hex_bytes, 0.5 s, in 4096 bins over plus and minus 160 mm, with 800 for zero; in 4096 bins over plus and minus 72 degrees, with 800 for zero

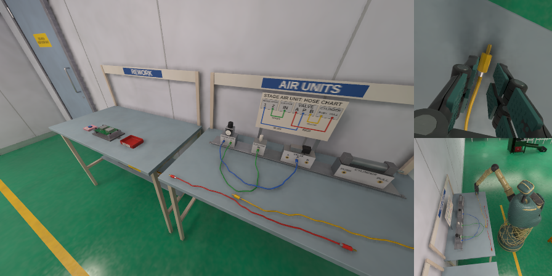R 842 559 162, 9 100 0, -35 3 -94, 24. Base. Camera 600, 0 54 84, 100 0 0

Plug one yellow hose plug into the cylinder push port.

7EF7F08E07E47E97FFCC9800800800
